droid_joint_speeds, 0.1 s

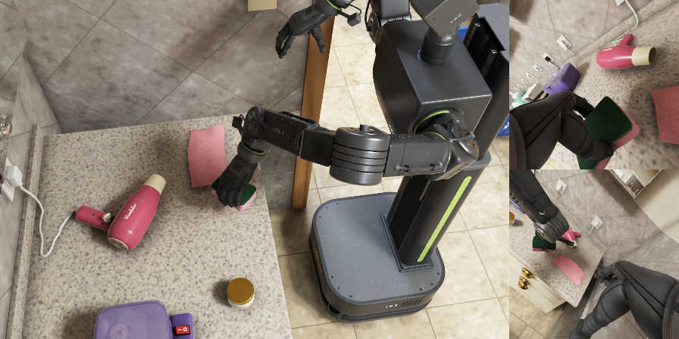R joints -5 147 57 130 -59 66 -102, 337 -87 302, 0 0 -100, 100 0 0, 81, tips 13 -10 103, 18 89 104, 3 90 105, -11 90 102, -24 88 86. L joints 126 22 -132 107 81 -73 120, 536 137 83, 0 1 -100, -77 -64 0, 47, tips 14 -7 105, 17 -68 106, 4 -66 105, -11 -63 103, -24 -63 91. Torso joints 648. Camera 582 814 1128, -8 -57 -82, -99 15 0

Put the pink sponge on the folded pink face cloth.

[0.00, -0.01, 0.00, 0.00, 0.00, 0.00, 0.00, 0.00, 0.000, 0.000, 0.000, 0.000, 0.000, 0.000, 0.000, 0.000, 0.000, 0.000, 0.000, 0.000, 0.000, 0.000, 0.000, -0.18, -0.37, 0.21, -0.36, -0.02, 0.26, -0.50, 0.60, 0.000, 0.000, 0.000, 0.000, 0.000, 0.000, 0.000, 0.000, 0.000, 0.000, 0.000, 0.000, 0.000, 0.000, 0.000, 0.000]
